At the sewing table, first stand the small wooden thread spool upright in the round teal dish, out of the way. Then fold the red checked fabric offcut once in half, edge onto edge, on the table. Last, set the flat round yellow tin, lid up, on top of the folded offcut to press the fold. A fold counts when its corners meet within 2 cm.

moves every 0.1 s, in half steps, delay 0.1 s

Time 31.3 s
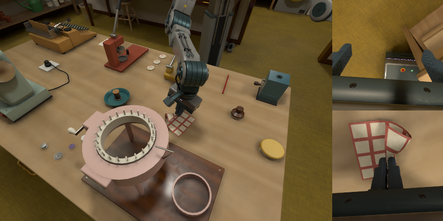C549 R512625353483597515427477564002e515572436 L703597369500600500404500473110e679563454

R519536491525498534500
R511524497
R506512500509498514500
hold
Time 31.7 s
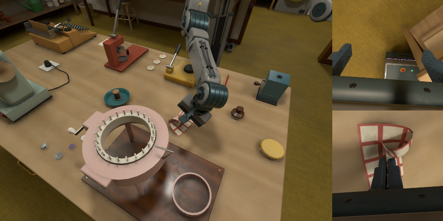C549 R515632351467590529432456558002e530567425 L703597369500600500404500473110e679563455

R502498504
hold
hold
hold
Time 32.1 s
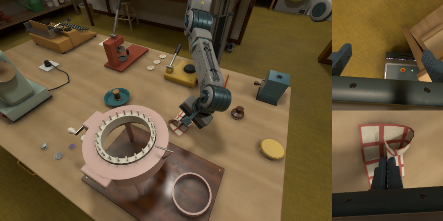C549 R516632351464588530433453557002e532567424 L703597369500600500404500473110e679563455

hold
R500496503500500500522
hold
hold
hold
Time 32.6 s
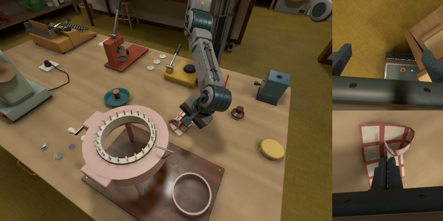C549 R516632351464588530433453557002e532567424 L703597369500600500404500473110e679563455

hold
hold
hold
hold
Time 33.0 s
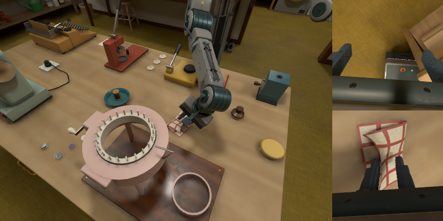C549 R516632351464588530433453557024e532567424 L703597369500600500404500473110e679563454

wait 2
R501496501
R508490497497500497500
R515480489494500492500
R526468481488502484500
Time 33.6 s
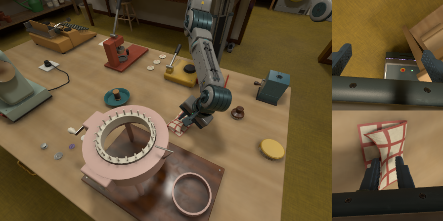C549 R516632350465589530432454558024e532567424 L703597369500600500404500473110e679563454

R534458475481502477506
R543448469476500470500
R545446468475500469500
R534456475479500475500
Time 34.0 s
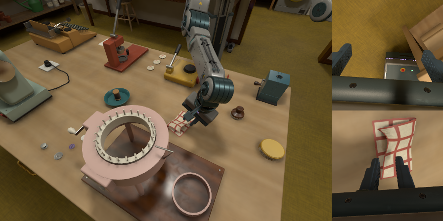C549 R521626346476595521428468562024e529567425 L703597369500600500404500473110e679563454

R521472486
hold
hold
hold
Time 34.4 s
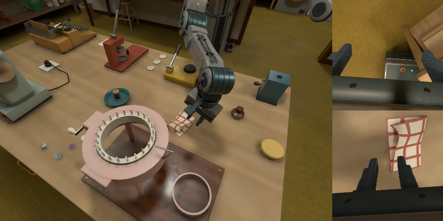C549 R525622343484598514426479564030e527568426 L703597369500600500404500473110e679563455

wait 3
R518496495496492499507
R539496487490484499519
R566496479482474499500
R585494472476466497531
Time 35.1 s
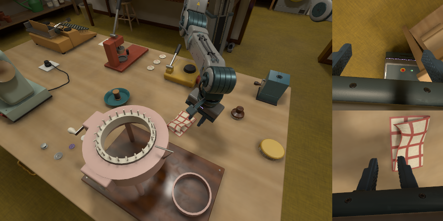C549 R527622342484598512424480562030e528569427 L703597369500600500404500473110e679563455

R598494468472460498500
R606492464470458497512
R609494464470456497500
R609492464470456497513
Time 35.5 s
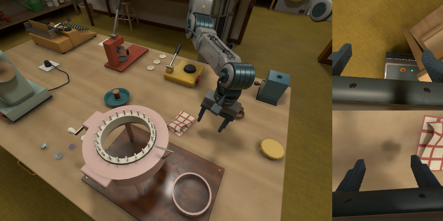C549 R540622337484599495413489548073e536572430 L703597369500600500404500473110e679563454

R609492464470456497500
R609492464470456497512
R612492464470456497500
R612492464470456497512
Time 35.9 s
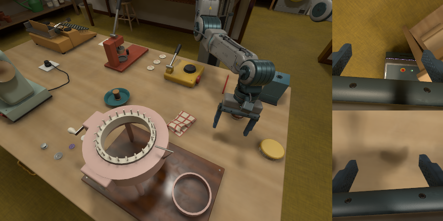C549 R557621331489597477404496527098e545575432 L703597369500600500404500473110e679563454

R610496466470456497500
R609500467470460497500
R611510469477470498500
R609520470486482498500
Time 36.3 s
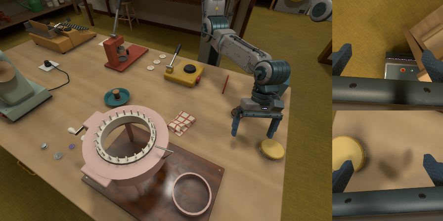C549 R574621324498592460400499505110e554576434 L703597369500600500404500473110e679563454

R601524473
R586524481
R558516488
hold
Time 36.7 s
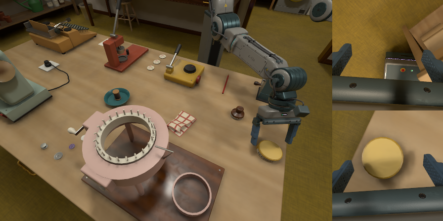C549 R590625319501589455400500497110e563572431 L703597369500600500404500473110e679563454

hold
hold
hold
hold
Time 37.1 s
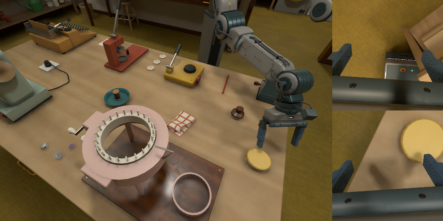C549 R594626319502589455400500497110e566570430 L703597369500600500404500473110e679563455

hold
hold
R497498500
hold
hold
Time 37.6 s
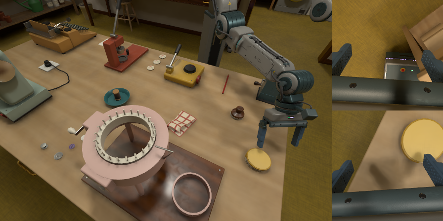C549 R594626318502589455400500497110e566570430 L703597369500600500404500473110e679563455

hold
hold
R478498491
R455498478500502500500
R429500465499504501500
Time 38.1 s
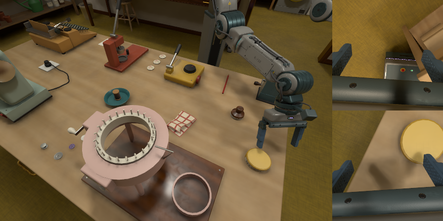C549 R593626318502589455400500497110e565570430 L703597369500600500404500473110e679563455

R416502458499506501500
R423514459
R442526468500504500500
R468536479
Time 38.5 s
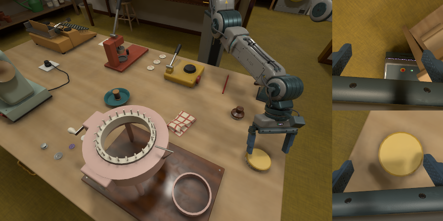C549 R582627312500589454400500499110e560567425 L703597369500600500404500473110e679563455

R484540488
R494530495
hold
hold
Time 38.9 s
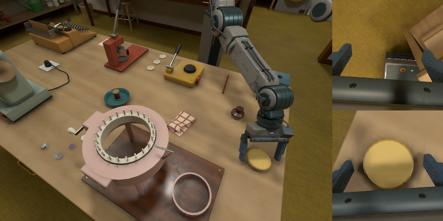C549 R578633309500589455400500500110e558563420 L703597369500600500404500473110e679563455

R500498503500500500460
R500496503500500500460
R500496503500500500460
hold
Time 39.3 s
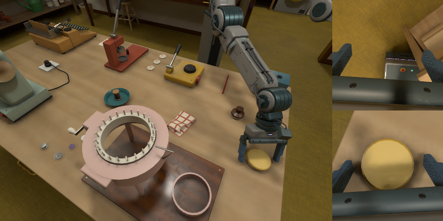C549 R578634309500589455400500500110e558562420 L703597369500600500404500473110e679563455

hold
R500496503500500500460
R500496503500500500460
R500496503500500500490
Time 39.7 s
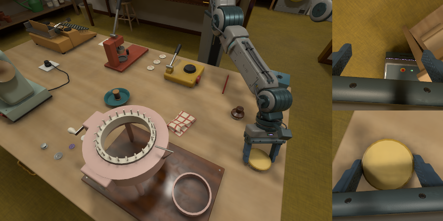C549 R578634309500589455400500500078e558562420 L703597369500600500404500473110e679563455

R500494503500500500490
R500482503500500500490
R499466504
R493446507
R488434510
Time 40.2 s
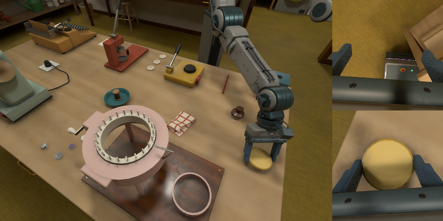C549 R578632309500589455400500500078e558562420 L703597369500600500404500473110e679563455

R482436513
R482448513
R486466509
R492482506
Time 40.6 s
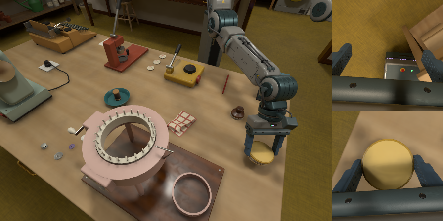C549 R576624310500589455400500500078e556566423 L703597369500600500404500473110e679563455

hold
hold
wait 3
R499494504
hold
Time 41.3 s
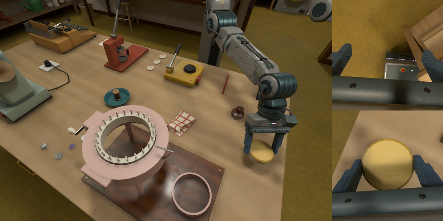C549 R575622311500589455400500500078e555567424 L703597369500600500404500473110e679563455

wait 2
R479494516499504499500
R456494530499510499500
R423496549499518499500
R399494562500524500500
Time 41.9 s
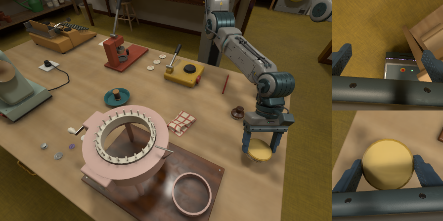C549 R573622312499589455400500502078e553569426 L703597369500600500404500473110e679563455

R381496573500526500500
R374494577500528500500
R372496580500530500500
R372496580500530500500
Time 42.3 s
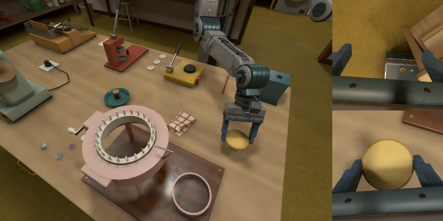C549 R556622322493589455401500515078e542578436 L703597369500600500404500473110e679563455

R370496582500530500500
R370494582500530500500
R370494582500530500500
R373496579500530500500
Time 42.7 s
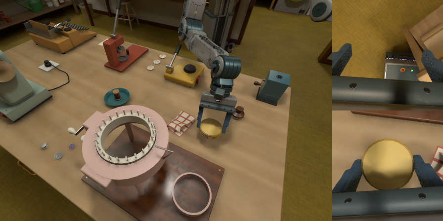C549 R536622335486589457405500531078e526583448 L703597369500600500404500473110e679563454

R384504573500528500500
R401512564500524500500
R431528545500516500500
R461540527
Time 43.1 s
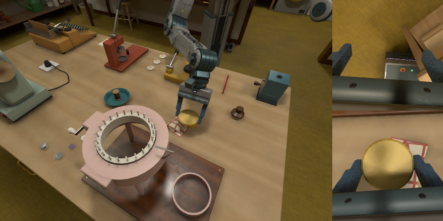C549 R518623347480589459411501545078e509582458 L703597369500600500404500473110e679563454

R485544513
R495540506500502503500
R500534503
R500530503
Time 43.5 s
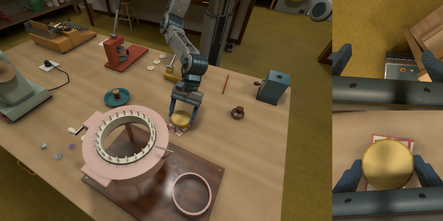C549 R513630350479589460412501548078e507583461 L703597369500600500404500473110e679563454

R503520503
hold
hold
hold
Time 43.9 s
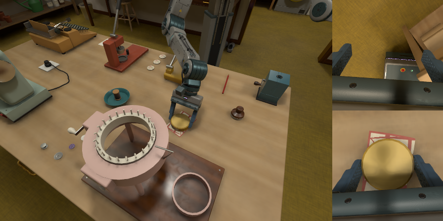C549 R513634350478589460413500549078e508583461 L703597369500600500404500473110e679563454

hold
R500496503
R500498503499500499528
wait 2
R500498503500500500500
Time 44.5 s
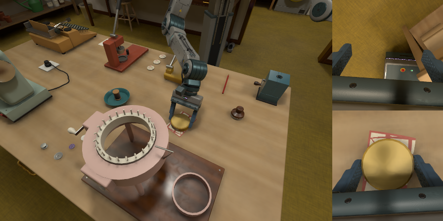C549 R513634350478589460413501549078e508583461 L703597369500600500404500473110e679563454

hold
hold
hold
hold
R503484503
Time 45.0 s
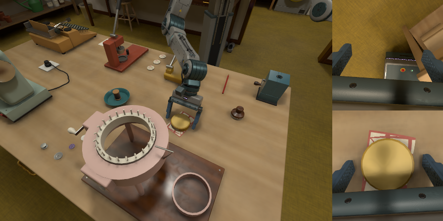C549 R513634350478589460413500549106e508583461 L703597369500600500404500473110e679563454

R503462506
R506436511
R508410518
R514394526
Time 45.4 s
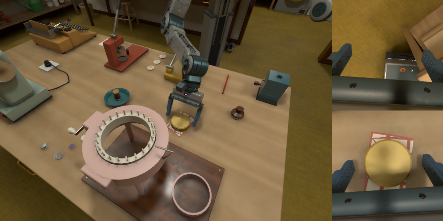C549 R513629351478589460413500549106e507583462 L703597369500600500404500473110e679563454

R517384535
R517390538500500500504
R517406535
R511432526
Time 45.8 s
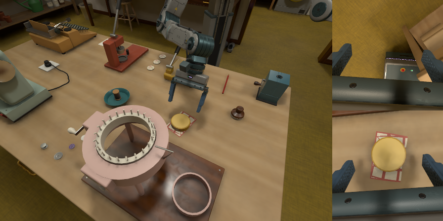C549 R516612355478589460413501548106e502581463 L703597369500600500404500473110e679563454

R509460517
hold
R502490504
hold
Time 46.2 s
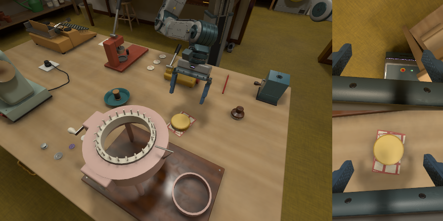C549 R517606358478589460413501549110e500580463 L703597369500600500404500473110e679563454

hold
hold
hold
hold
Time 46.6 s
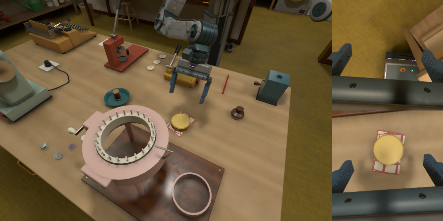C549 R517606358478589460413501549110e500580462 L703597369500600500404500473110e679563454

hold
hold
R501498501
hold
